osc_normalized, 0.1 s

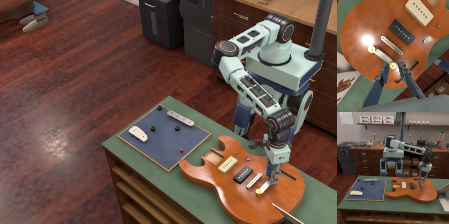R 517 311 926, -1 0 -100, -60 -80 1, 29. Base. Camera 1390 715 2097, -51 -54 -67, -68 73 -7

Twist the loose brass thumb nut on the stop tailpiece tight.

[0.001, -0.002, -0.002, 0.002, 0.001, 0.337, 0.58, 0.000, 0.000, 0.000]
